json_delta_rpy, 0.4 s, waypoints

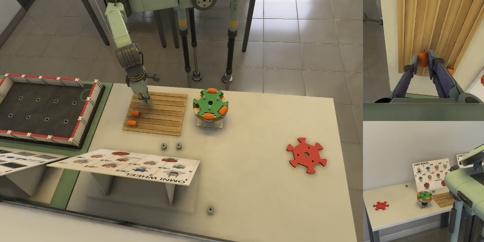R 663 -194 67, 1 0 -100, 98 17 1, 22. Base. Camera 1153 135 838, -45 -18 -88, -17 98 -12

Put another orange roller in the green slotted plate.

{"arm": {"position": {"x": -3.9, "y": 116.8, "z": 42.6}, "rotation": {"roll": 0.1, "pitch": 0.3, "yaw": 24.6}, "grip": 0.00}}
